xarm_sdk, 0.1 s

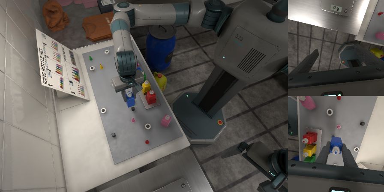R 609 -261 188, 2 0 -100, 94 -33 2, 39. L 550 262 297, 0 0 -100, 0 -100 0, 128. Base. Camera 826 55 876, -35 -35 -87, -73 69 2
right.set_servo_cartesian([609.2, -260.5, 187.7, 179.0, -0.4, 70.6])
right.set_gripper_position(262)
left.set_servo_cartesian([550.4, 262.5, 296.7, 179.9, 0.2, 0.0])
left.set_gripper_position(850)
base.move(0.0, 0.0, 0.0)

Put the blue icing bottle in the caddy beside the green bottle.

right.set_servo_cartesian([545.6, -312.4, 207.7, 180.0, -0.2, 69.9])
right.set_gripper_position(209)
left.set_servo_cartesian([550.3, 262.5, 296.8, 180.0, 0.1, 0.0])
base.move(0.0, -0.1, 0.0)
